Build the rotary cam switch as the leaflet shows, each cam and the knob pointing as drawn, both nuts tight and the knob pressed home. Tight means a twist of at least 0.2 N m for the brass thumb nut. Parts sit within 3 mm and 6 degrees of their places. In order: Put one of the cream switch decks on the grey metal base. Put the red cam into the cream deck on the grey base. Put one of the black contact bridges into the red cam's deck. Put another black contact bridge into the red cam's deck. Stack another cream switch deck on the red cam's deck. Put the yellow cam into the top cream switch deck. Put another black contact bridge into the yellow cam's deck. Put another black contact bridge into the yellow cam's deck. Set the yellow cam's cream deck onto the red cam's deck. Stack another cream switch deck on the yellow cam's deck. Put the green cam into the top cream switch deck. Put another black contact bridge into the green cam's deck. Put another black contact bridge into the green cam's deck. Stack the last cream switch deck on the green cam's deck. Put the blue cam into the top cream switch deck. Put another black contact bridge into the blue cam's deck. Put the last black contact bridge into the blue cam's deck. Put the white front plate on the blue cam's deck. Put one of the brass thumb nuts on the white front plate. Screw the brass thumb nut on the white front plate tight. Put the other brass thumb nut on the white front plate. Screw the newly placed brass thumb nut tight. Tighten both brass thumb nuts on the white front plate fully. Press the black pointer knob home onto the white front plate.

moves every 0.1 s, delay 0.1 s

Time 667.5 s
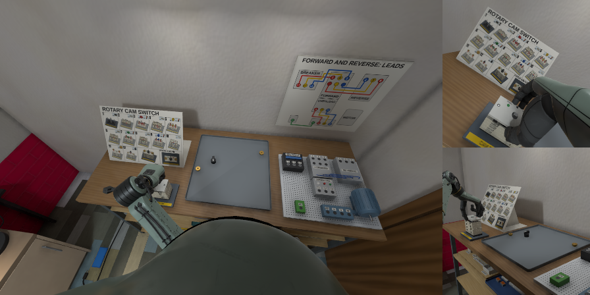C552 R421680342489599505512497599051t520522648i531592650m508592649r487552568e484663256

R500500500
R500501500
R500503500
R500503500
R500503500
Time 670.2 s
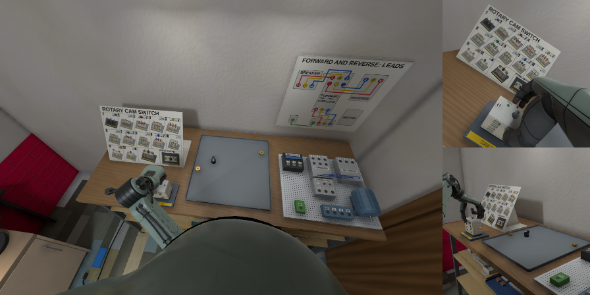C552 R421683342489599505512497599065t520514648i531599650m508598650r487549577e485663255

Rr500500501
R500498500t500498500i500501500m500502500r500500501
R500496500
R500496500t500499500m500501500
hold
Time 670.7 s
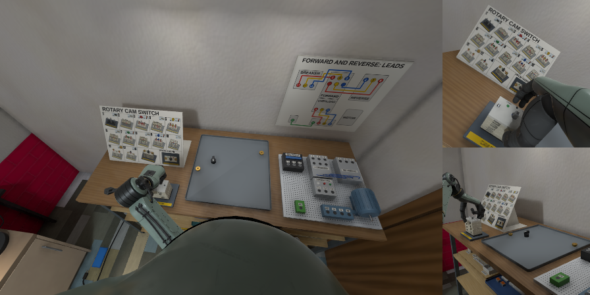C552 R421682342489599505512497599068t520512648i531599650m508600650r487548580e485663256

R500499500
hold
hold
R500493500
R501486500
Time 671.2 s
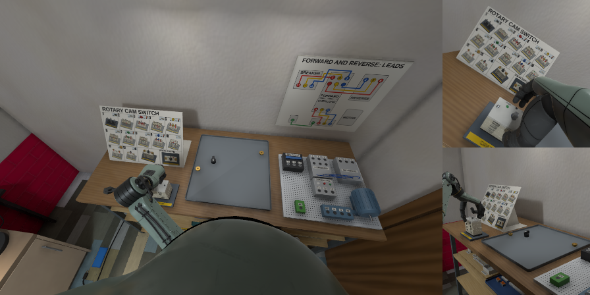C552 R421681342489599505512497599069t520512648i531600650m508600650r487548580e484663256

R502481501
R505481503t500502500i500499500m500498500
R512488507499499498500t500504500i500498500m500499500
R521496511498499497500t500508500i499496500m500497500r500500498
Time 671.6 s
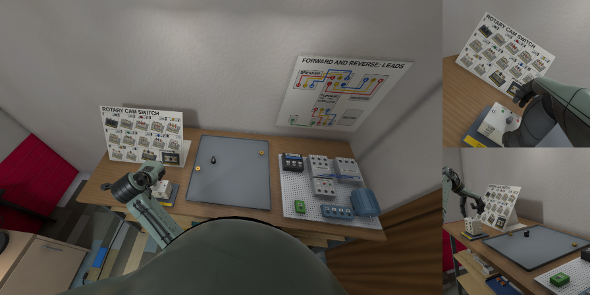C552 R423673343489599505512497599067t520513648i531599650m508599650r487548580e482662259

R530503515498500497500t500503500i500497500r500500501
R536508518499500497500t500502500r500500501
R539509520499499496500t500507500i500496500m500496500r500500499
R539509521499499496500t500502500i500497500m500497500r499500500
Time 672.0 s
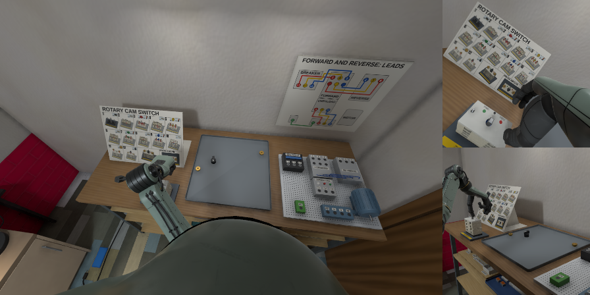C552 R437675350494600502511499599060t520518648i531596650m508597650r487548580e486662259

R536511522499500497500t500504500i500495500m500495500r499500500
R532515523499500497500t500503500i500495500m500495500r500500501
R527520525i500495500m500495500
R523525527t500503500i500495500m500495500
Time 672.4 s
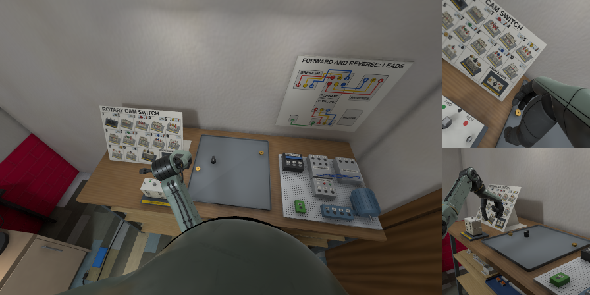C552 R452681360498600499510501600049t520523649i531590650m508591650r486548580e489662261

R521525527t499503500i500495500m500495500
R519523524t499503500i500495500m500495500
R514520520t500503500i500495500m500495500
R511517515t500504500i500496500m500495500
